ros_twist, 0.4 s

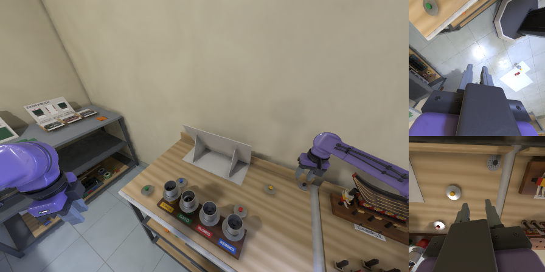R 477 -545 179, 7 -3 -100, -46 -89 0, 38. L 391 298 303, 0 0 -100, -99 -14 0, 21. Base. Camera 136 -16 713, 80 -14 -58, -18 -98 0

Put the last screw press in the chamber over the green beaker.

right_twist: {linear: {x: 0.063, y: -0.176, z: -0.117}, angular: {x: -0.03, y: -0.04, z: -0.46}}
right_gripper: {position: 0.038}
left_twist: {linear: {x: 0.000, y: 0.000, z: 0.000}, angular: {x: 0.00, y: 0.00, z: 0.00}}
left_gripper: {position: 0.021}
cmd_vel: {linear: {x: 0.000, y: 0.000}, angular: {z: -0.002}}
